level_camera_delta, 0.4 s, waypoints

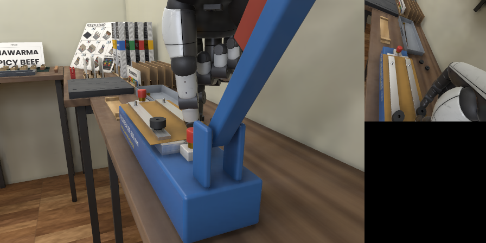R 17 103 376, -1 100 0, 29 0 96, 6, tips 20 47 176, 23 86 179, 9 62 98, -14 57 87, -30 57 79. Base. Camera 205, 0 31 95, 100 0 0

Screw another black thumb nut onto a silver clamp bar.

R500500500500571499494t503509498i501489497m500500494r499502494l499502495 B500500500
